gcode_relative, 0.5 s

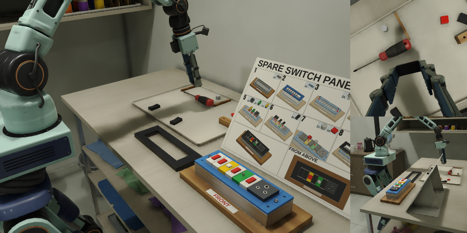R 630 73 132, 22 -4 -97, -23 -97 -1, 45. Base. Camera -73 -866 545, 49 76 -44, 82 -56 -6

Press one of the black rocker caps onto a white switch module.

G91 G1 X-87.5 Y-100.8 Z-0.9 A0.1 B0.3 C-20.3 S36.8
